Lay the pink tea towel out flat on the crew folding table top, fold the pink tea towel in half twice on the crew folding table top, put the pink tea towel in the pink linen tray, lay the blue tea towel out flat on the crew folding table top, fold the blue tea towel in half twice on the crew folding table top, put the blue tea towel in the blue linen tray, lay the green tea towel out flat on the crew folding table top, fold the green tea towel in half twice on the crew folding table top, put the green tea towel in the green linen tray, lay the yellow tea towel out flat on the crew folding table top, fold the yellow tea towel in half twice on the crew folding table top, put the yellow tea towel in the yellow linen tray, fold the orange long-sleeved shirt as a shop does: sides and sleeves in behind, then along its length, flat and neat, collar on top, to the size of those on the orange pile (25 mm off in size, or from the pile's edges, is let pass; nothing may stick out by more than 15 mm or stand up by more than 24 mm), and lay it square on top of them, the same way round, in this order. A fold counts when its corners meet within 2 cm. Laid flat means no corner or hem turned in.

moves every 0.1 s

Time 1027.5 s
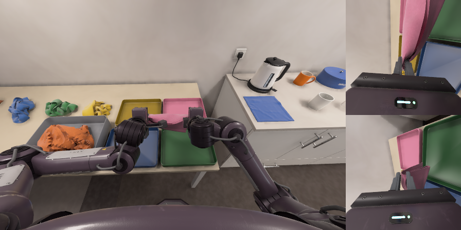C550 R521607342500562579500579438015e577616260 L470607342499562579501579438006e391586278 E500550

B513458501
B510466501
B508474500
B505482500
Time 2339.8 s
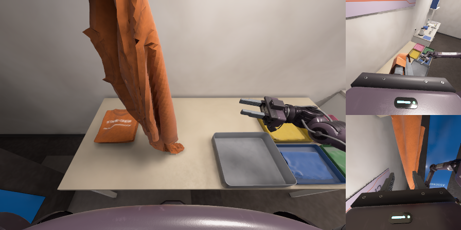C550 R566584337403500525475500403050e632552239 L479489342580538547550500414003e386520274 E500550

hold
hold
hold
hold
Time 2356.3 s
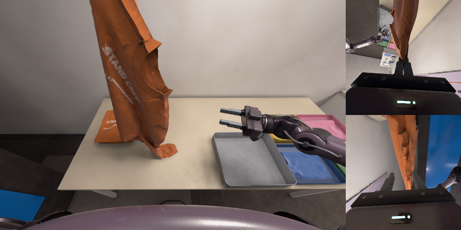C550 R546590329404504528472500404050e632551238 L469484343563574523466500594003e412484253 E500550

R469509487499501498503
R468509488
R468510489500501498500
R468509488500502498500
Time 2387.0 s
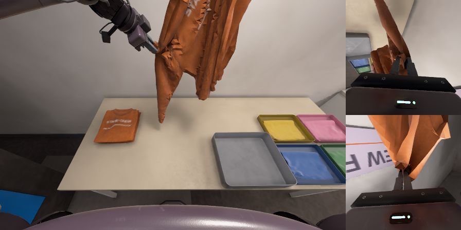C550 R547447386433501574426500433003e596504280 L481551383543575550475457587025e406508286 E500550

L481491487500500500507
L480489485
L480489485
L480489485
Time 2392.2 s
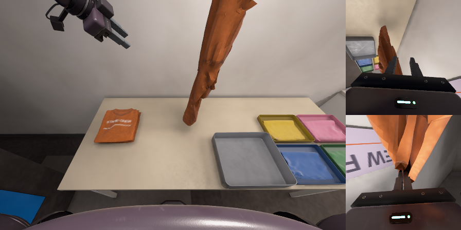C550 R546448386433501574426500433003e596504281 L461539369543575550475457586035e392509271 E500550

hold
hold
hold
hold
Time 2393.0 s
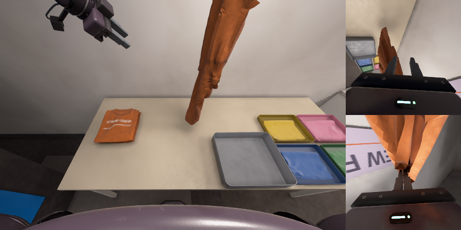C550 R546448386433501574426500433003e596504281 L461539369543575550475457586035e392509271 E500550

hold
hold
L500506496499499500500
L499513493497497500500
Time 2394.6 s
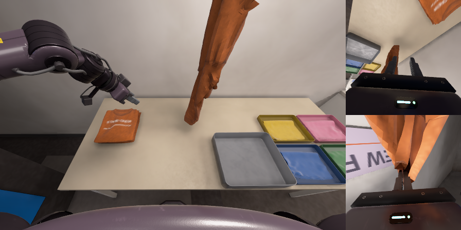C550 R546448386433501574426500433003e597504281 L461589348529588537437488577035e385522273 E500550

L520539489495489500500e517501524
L520538489495489500500e519501526
L520538489495489501500e521502527
Re497497500 L520538489496489500500e524505528
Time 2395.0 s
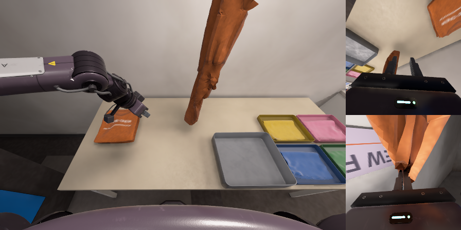C550 R546448386433501574426500433003e596504281 L470606344523591534425494566035e392523284 E500550

L520538490495489500500e525507528
L520537490495489500500e528509528
L520539490495489500500e529512527
L519539489495489500500
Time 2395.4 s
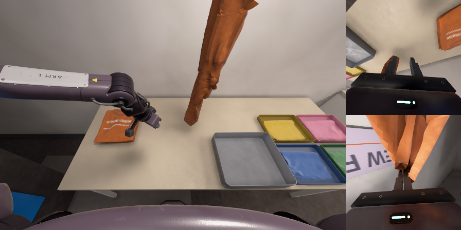C550 R546448386433501574426500433003e597504280 L479623340517594530415498553035e404528296 E500550

L520539489495489501500
L522537490496489501500
L522537490496489500500
L522536491496489500500
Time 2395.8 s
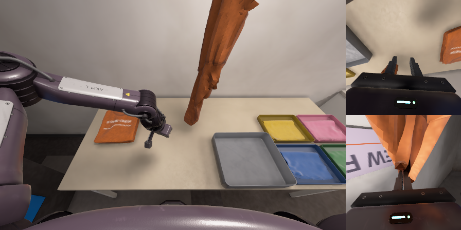C550 R546448386433501574426500433003e597504280 L487638336512596527408500539035e417537306 E500550

L524535492497489500500
L527534492497490500500
L529534491497490501500
L529534490498490501500e541524506
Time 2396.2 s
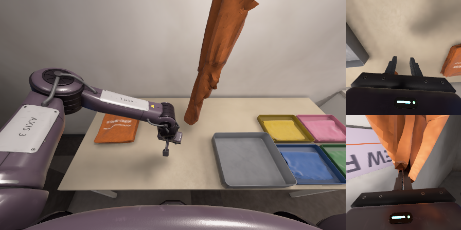C550 R546448386433501574426500433003e597504280 L499654333507597522403502524035e433550311 E500550

L527533491498490501500
L526532492498490501500
L525531493498490500500
L523528493498491500500
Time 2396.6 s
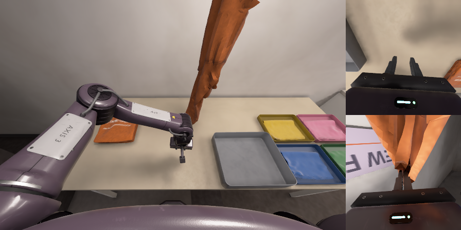C550 R546447386433501574426500433003e596504280 L512669330502598519400500506035e450561311 E500550

L517520495499494500500
L511512496500496500500
L504506498
L500502498500500500500
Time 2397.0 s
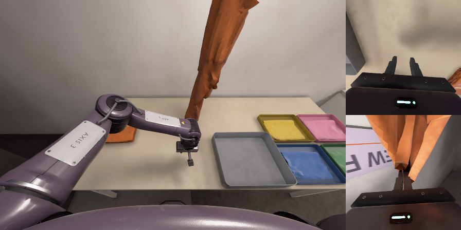C550 R546447386433501574426500433003e596504280 L518675328500598518400500499035e457567309 E500550

hold
L499500499
hold
hold
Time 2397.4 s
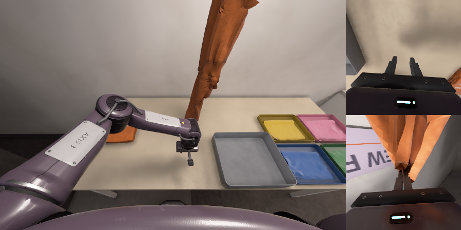C550 R546447386433501574426500433003e596504280 L518675329500598518400500500035e457566309 E500550

L499500500
L498500500
hold
hold
hold
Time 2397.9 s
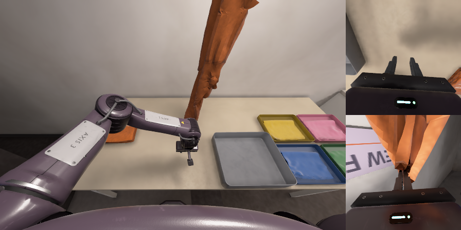C550 R546447386433501574426500433003e596504280 L518675329500598518400500500035e457566309 E500550

hold
B500497500
B500490500
B500480500
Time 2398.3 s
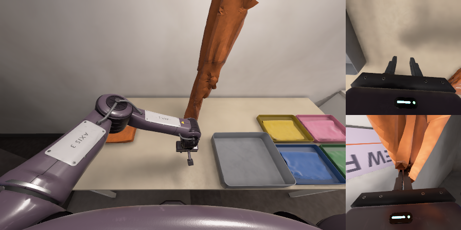C550 R546447386433501574426501433003e597504280 L519675329500598518400500500035e457566309 E500550

B500470500
B500461501
B500456501
B500452500
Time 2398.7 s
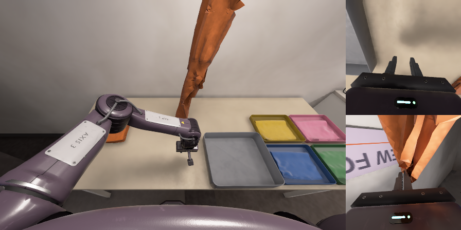C550 R547447386433501574426500433003e593503280 L518675329500598518400500500035e454566309 E500550

B500450500
B500450500
B500453501
B500458501
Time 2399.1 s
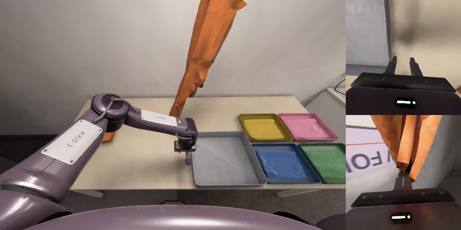C550 R542447387433500574426500433003e586502282 L513675329499598518400500500035e446565310 E500550

R487499498501500500500 B500464501
B500471500
B500480500
B500490499
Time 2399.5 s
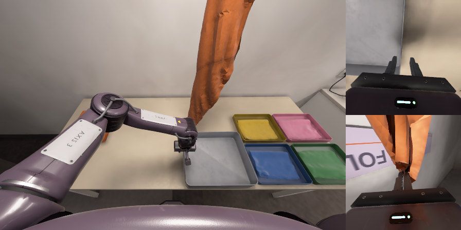C550 R542447387433500574426500433003e589503282 L513675329500598518400500500035e448565310 E500550

R494500497500500500500
hold
hold
hold
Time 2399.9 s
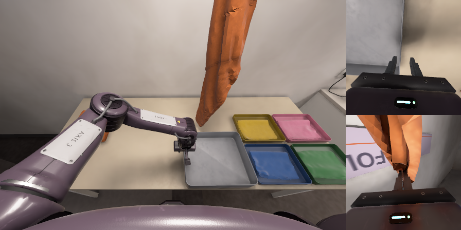C550 R541447387433500574426500433003e591502282 L514675329500598518400500500035e451565310 E500550

hold
hold
R500500497
hold
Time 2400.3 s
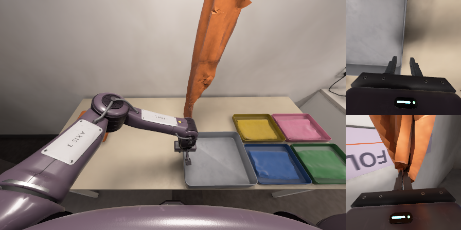C550 R543447387433500574426500433003e589503281 L514675329500598518400500500035e449565310 E500550

hold
R496500498 L497500499
hold
R501500497
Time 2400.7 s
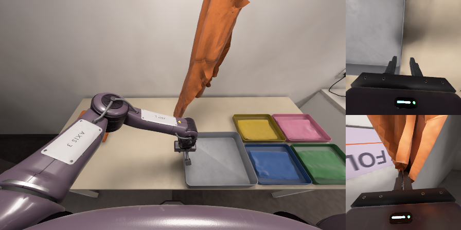C550 R542447387433500574426500433003e590503281 L514675329500598518400500500035e450565310 E500550

L500500498
hold
hold
hold
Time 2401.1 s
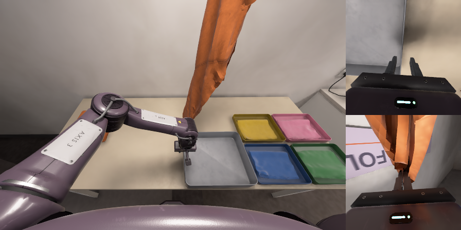C550 R542447386433500574426500433003e590503282 L514674329500598518400500500035e450565310 E500550

hold
hold
hold
hold
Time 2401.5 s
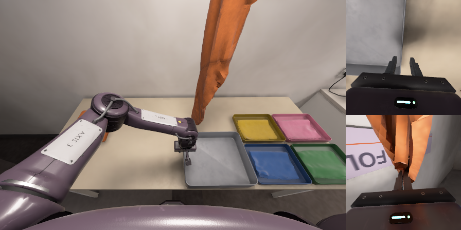C550 R542447386433500574426500433003e590503281 L514674329500598518400500500035e450565310 E500550

hold
hold
hold
hold
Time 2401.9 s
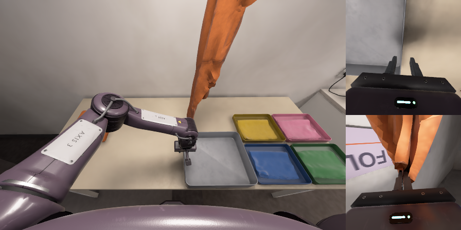C550 R542447386433500574426500433003e590503281 L514674329500598518400500500035e450565310 E500550

hold
hold
hold
hold
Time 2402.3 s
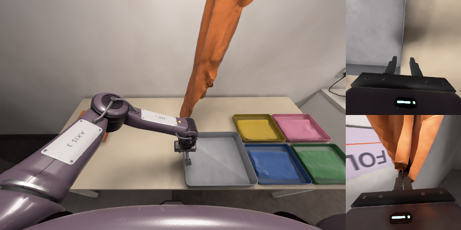C550 R542447386433500574426500433003e590503281 L514674329500598518400500500035e450565310 E500550

hold
hold
hold
hold
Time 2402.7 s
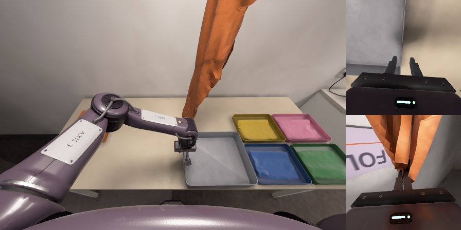C550 R542447386433500574426500433003e590503281 L514674329500598518400500500035e450565310 E500550

hold
hold
hold
hold
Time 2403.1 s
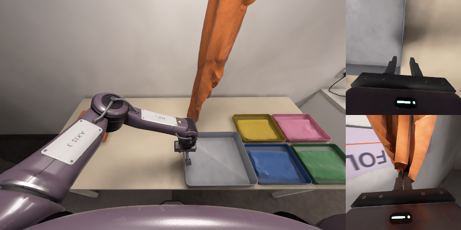C550 R542447386433500574426500433003e590503281 L514674329500598518400500500035e450565310 E500550

hold
hold
hold
hold
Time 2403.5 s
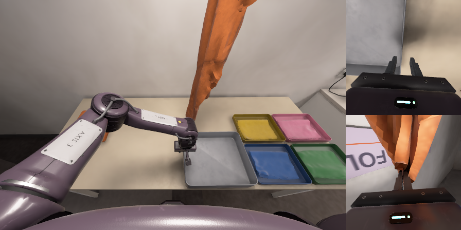C550 R542447386433500574426500433003e590503281 L514674329500598518400500500035e450565310 E500550

hold
hold
hold
hold
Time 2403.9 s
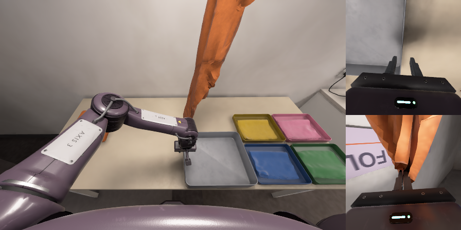C550 R542447386433500574426500433003e590503281 L514674329500598518400500500035e450565310 E500550

hold
hold
hold
hold
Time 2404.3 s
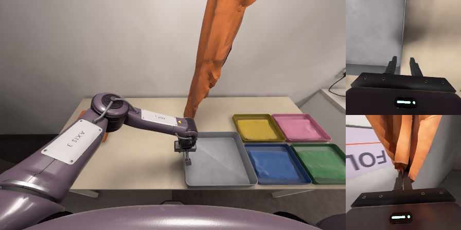C550 R542447386433500574426500433003e590503281 L514674329500598518400500500035e450565310 E500550

hold
hold
hold
L498503499
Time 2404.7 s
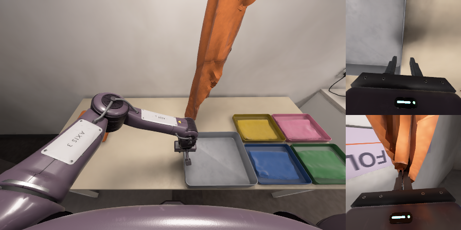C550 R542447386433500574426500433003e590503281 L514674329500598518400500500035e450565310 E500550

L498506499
L498511499500499500500
L498515499
L498518499500499499500
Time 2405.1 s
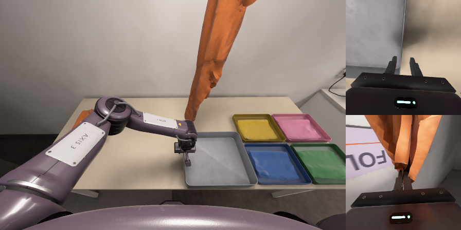C550 R542447386433500574426500433003e590503281 L514680329500598517400500499035e451568309 E500550

L499519499
L499518499500499499500
L499517499
L498517500e511518491
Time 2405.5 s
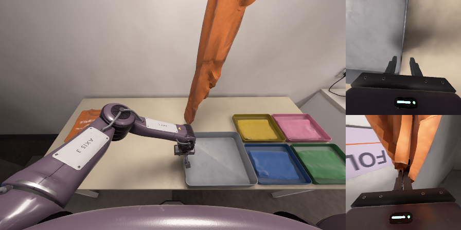C550 R542447386433500574426500433003e590503281 L514687329500599517400501497035e453573307 E500550

L498516500e511519491
L498516500
L499515500
L499513500e513514491
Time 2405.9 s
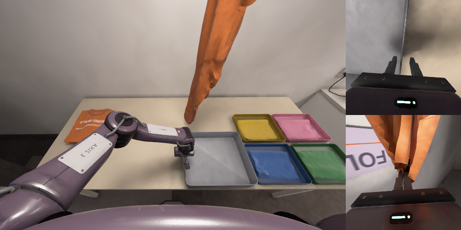C550 R542447386433500574426500433003e590503281 L514694330501599517400501497035e454580305 E500550

L498513500e511515490
L497510500
L498505499
L498502499
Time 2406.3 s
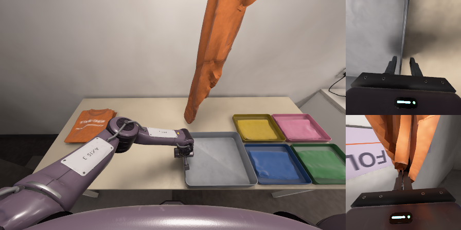C550 R542447386433500574426500433003e590503281 L514698330501599517400501497035e454584303 E500550

hold
hold
hold
hold
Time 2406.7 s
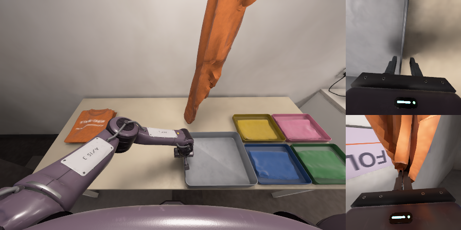C550 R542447386433500574426500433003e590503281 L514698330501599517400501497035e454584303 E500550

hold
L498500498
hold
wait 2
L498500499500500500488
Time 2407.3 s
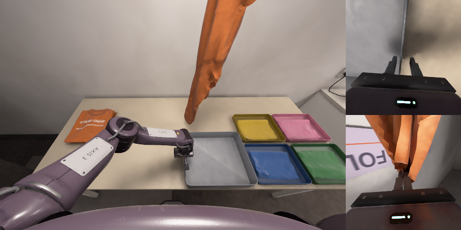C550 R542447386433500574426500433003e590503281 L514698330501599517400501497035e454584303 E500550

hold
hold
hold
hold
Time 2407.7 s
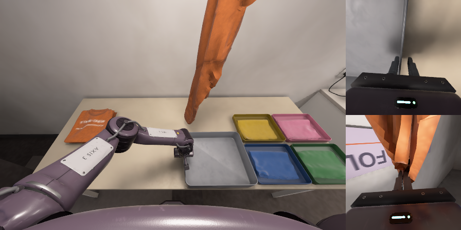C550 R542447386433500574426500433003e590503281 L514698330500599517400501497023e454584303 E500550

hold
L499500498501500500488
hold
hold
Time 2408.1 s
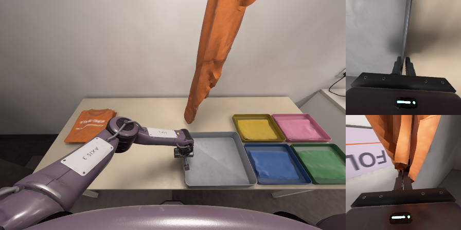C550 R542447386433500574426500433003e590503281 L514698330500598518400501497011e454584303 E500550

L498501499500500500488
hold
hold
hold
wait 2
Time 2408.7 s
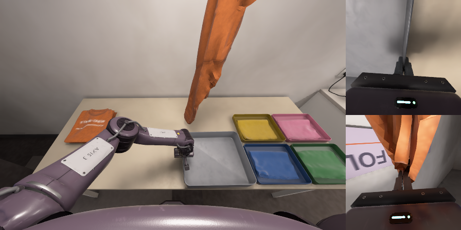C550 R542447387433500574426500433003e590503282 L514698330500598517400500498004e454584303 E500550

hold
hold
hold
L495500498
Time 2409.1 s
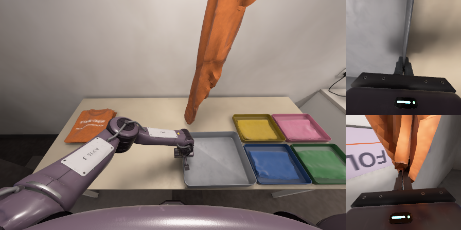C550 R542447387433500574426500433003e590503282 L514698330500598517400500498004e454584303 E500550

L490500498
L482500497
L476500496
L472500496500501500500
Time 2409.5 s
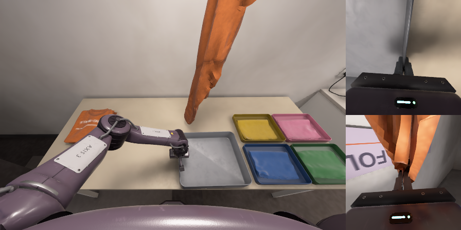C550 R542447386433500574426500433003e590503281 L506698329500598518400500497004e447583304 E500550

L471500496
L471500495
L471499494
L471499493
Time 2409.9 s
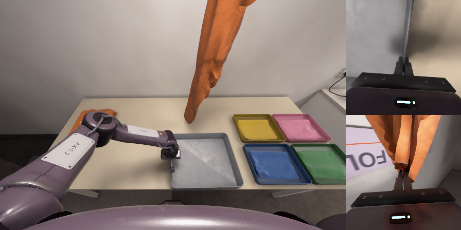C550 R542447386433500574426500433003e590503281 L495698327500598518400500498004e436581305 E500550

L472499493500501500500
L473500493
L472501494
L472501495
